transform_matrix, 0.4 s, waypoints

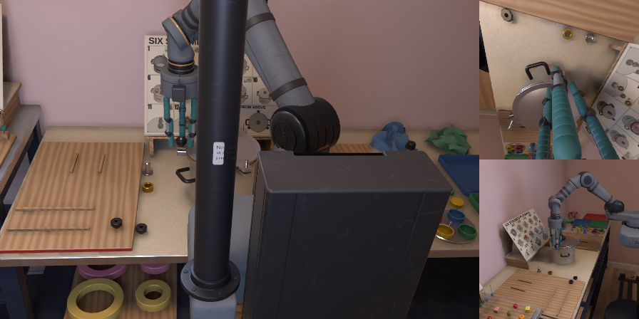R 559 206 182, 1 -1 -100, 58 82 0, 43. Base. Camera -600 219 864, 83 -12 -54, -11 -99 7
matrix: -0.816 0.579 0.009 0.559 0.578 0.816 -0.007 0.206 -0.011 -0.001 -1.000 0.182; gripper: 0.043
base: 0.000 0.000 0.000

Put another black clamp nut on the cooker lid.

matrix: -0.816 0.578 0.008 0.560 0.578 0.816 -0.008 0.206 -0.011 -0.002 -1.000 0.187; gripper: 0.042
